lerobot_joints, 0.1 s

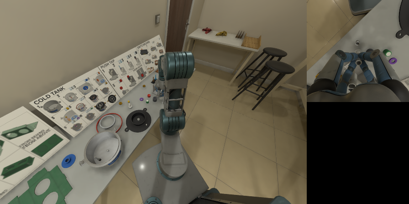R joints 24 -3 7 119 0 53 -56, 512 -182 76, 0 0 -100, 82 57 0, 11, tips 0 -13 157, 16 0 157, 0 16 158, -14 0 157. Torso joints 562. Base. Camera 10 130 679, 58 -28 -77, -43 -90 0
{"j1.pos": 24.1, "j2.pos": -3.4, "j3.pos": 7.2, "j4.pos": 119.2, "j5.pos": 0.1, "j6.pos": 53.4, "j7.pos": -55.8, "grip.pos": 7, "thumb_x.pos": 0.0, "thumb_y.pos": -13.2, "thumb_z.pos": 157.1, "index_x.pos": 15.5, "index_y.pos": 0.0, "index_z.pos": 157.1, "middle_x.pos": 0.0, "middle_y.pos": 16.4, "middle_z.pos": 157.8, "ring_x.pos": -14.1, "ring_y.pos": 0.0, "ring_z.pos": 157.1, "t1.pos": 561.7, "forward.pos": 0.0, "left.pos": 0.0, "turn_left.pos": 0.0}

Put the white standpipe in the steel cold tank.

{"j1.pos": 23.1, "j2.pos": -3.7, "j3.pos": 0.8, "j4.pos": 116.3, "j5.pos": 0.1, "j6.pos": 62.9, "j7.pos": -54.6, "grip.pos": 0, "thumb_x.pos": 0.0, "thumb_y.pos": 10.3, "thumb_z.pos": 142.2, "index_x.pos": -16.9, "index_y.pos": 0.0, "index_z.pos": 133.5, "middle_x.pos": 0.0, "middle_y.pos": -19.5, "middle_z.pos": 132.4, "ring_x.pos": 18.4, "ring_y.pos": 0.0, "ring_z.pos": 133.2, "t1.pos": 561.7, "forward.pos": 0.1, "left.pos": 0.0, "turn_left.pos": 0.0}
